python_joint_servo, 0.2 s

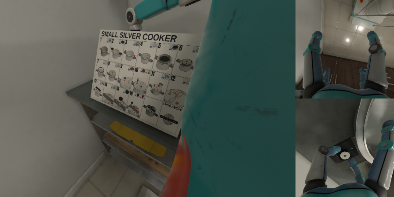R joints 59 70 -73 52 98 -74 -113, 496 -598 96, 0 -1 -100, -27 96 -1, 31, tips 0 -22 123, 96 0 109, 0 22 123, -95 0 109. L joints 63 83 -69 140 -95 80 -48, 300 297 167, 0 0 -100, -50 -87 0, 126, tips 0 73 123, 73 0 123, 0 -73 123, -73 0 123. Torso joints 505. Base. Head -60 38. Camera 119 -75 292, 39 -68 -62, -87 -50 0
right.servo_j([1.038, 1.228, -1.267, 0.907, 1.708, -1.293, -1.971])
right.gripper.move(0.031)
right.move_thumb(0.000, -0.022, 0.123)
right.move_index(0.096, 0.000, 0.109)
right.move_middle(0.000, 0.022, 0.123)
right.move_ring(-0.095, 0.000, 0.109)
left.servo_j([1.107, 1.440, -1.200, 2.443, -1.653, 1.392, -0.837])
left.gripper.move(0.126)
left.move_thumb(0.000, 0.073, 0.123)
left.move_index(0.073, 0.000, 0.123)
left.move_middle(0.000, -0.073, 0.123)
left.move_ring(-0.073, 0.000, 0.123)
torso.move(0.505)
base.move(0.000, 0.000, 0.000)
head.move(-1.046, 0.662)

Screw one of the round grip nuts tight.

right.servo_j([1.032, 1.226, -1.257, 0.903, 1.702, -1.295, -2.087])
right.gripper.move(0.032)
right.move_index(0.096, 0.000, 0.108)
right.move_ring(-0.096, 0.000, 0.109)
head.move(-1.044, 0.663)
